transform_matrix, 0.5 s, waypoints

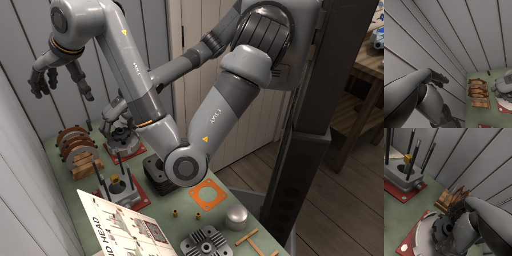R 509 141 79, 0 0 -100, 67 74 0, 54, tips 17 12 124, 27 82 125, 6 82 124, -14 43 56. L 505 313 366, 0 0 -100, -99 11 0, 96, tips 17 13 122, 29 -106 123, 6 -107 125, -18 -107 121. Base. Camera 69 783 743, 20 -72 -66, -97 -25 -2
right matrix: -0.740 0.673 -0.003 0.509 0.673 0.740 -0.003 0.141 0.000 -0.004 -1.000 0.079; gripper: 0.054; thumb: 0.017 0.012 0.124; index: 0.027 0.082 0.125; middle: 0.006 0.082 0.124; ring: -0.014 0.043 0.056
left matrix: -0.108 -0.994 0.000 0.505 -0.994 0.108 0.000 0.313 0.000 0.000 -1.000 0.366; gripper: 0.096; thumb: 0.017 0.013 0.122; index: 0.029 -0.106 0.123; middle: 0.006 -0.107 0.125; ring: -0.018 -0.107 0.121
base: 0.000 0.000 0.000

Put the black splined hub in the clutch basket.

right matrix: -0.739 0.674 -0.002 0.509 0.674 0.739 -0.003 0.140 -0.001 -0.004 -1.000 0.065; gripper: 0.039; thumb: 0.018 0.027 0.122; index: 0.026 0.075 0.124; middle: 0.006 0.074 0.122; ring: -0.013 0.043 0.057
left matrix: -0.108 -0.994 0.000 0.505 -0.994 0.108 0.001 0.313 -0.001 0.000 -1.000 0.366
